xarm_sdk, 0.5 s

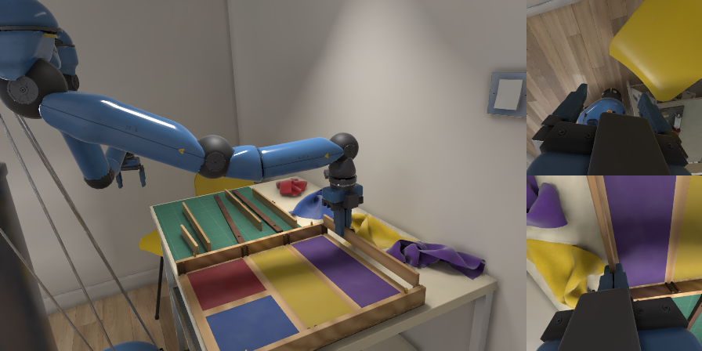R 711 -314 847, 0 0 -100, -100 0 0, 7. L 246 639 790, 0 1 -100, 92 -39 0, 94. Base. Camera 195 -1021 1286, 37 88 -31, 91 -41 -7
right.set_servo_cartesian([710.8, -313.9, 846.8, -179.9, 0.2, -90.2])
right.set_gripper_position(65)
left.set_servo_cartesian([245.6, 638.8, 790.0, -179.7, -0.4, 67.2])
left.set_gripper_position(850)
base.move(0.0, 0.0, 0.0)

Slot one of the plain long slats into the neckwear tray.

right.set_servo_cartesian([711.0, -313.7, 834.3, -179.9, 0.2, -90.2])
right.set_gripper_position(0)
base.move(0.0, 0.1, 0.0)
